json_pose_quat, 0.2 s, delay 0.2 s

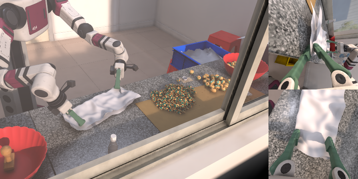R 487 -422 772, 29 40 -87, 84 -55 3, 79. L 588 -161 768, 17 -92 -36, 7 -35 93, 1. Camera 845 -1125 1433, -15 82 -56, 97 23 8
{"right": {"position": [0.487, -0.422, 0.772], "rotation": [0.111, -0.848, -0.463, -0.233], "gripper": 0.079}, "left": {"position": [0.588, -0.161, 0.768], "rotation": [0.563, 0.821, 0.079, 0.052], "gripper": 0.001}}

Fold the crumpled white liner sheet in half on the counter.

{"right": {"position": [0.476, -0.442, 0.781], "rotation": [0.123, -0.852, -0.459, -0.219]}, "left": {"position": [0.588, -0.161, 0.767], "rotation": [0.562, 0.822, 0.079, 0.053]}}
